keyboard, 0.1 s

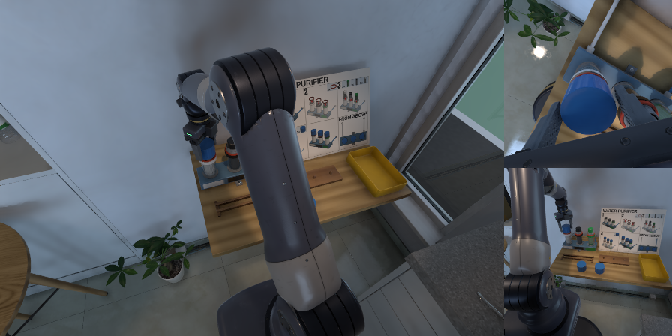R -146 558 552, 0 100 0, 44 0 90, 70. Base. Head -17 50. Camera 719, 0 76 65, 100 0 0

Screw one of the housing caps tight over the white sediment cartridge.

> q11
